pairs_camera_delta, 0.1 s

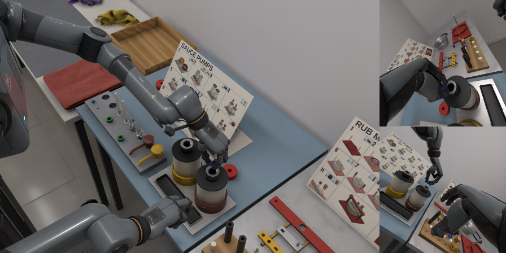R -44 238 941, 29 45 85, 71 -69 12, 70, tips 17 3 124, 27 90 125, 6 90 125, -13 40 67. L 68 108 1109, 0 68 74, -87 -37 34, 6, tips 17 -33 123, 24 -58 124, 6 -53 124, -14 -43 57. Base. Camera 1967, 0 -68 -74

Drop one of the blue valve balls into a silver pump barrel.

R: grip=-1 thumb thumb_x=+0 thumb_y=+1 thumb_z=+0 index index_x=+0 index_y=+0 index_z=+0 middle middle_x=+0 middle_y=+0 middle_z=+0 ring ring_x=+0 ring_y=+0 ring_z=-1 | L: position x=+2 y=+9 z=+3 rotation rx=+0.0 ry=+0.1 rz=-0.1 grip=-6 thumb thumb_x=+2 thumb_y=-10 thumb_z=-3 index index_x=-1 index_y=+7 index_z=-2 middle middle_x=+0 middle_y=+2 middle_z=-1 ring ring_x=+0 ring_y=+0 ring_z=+0 | base forward=+0 left=+0 turn_left=+0.0
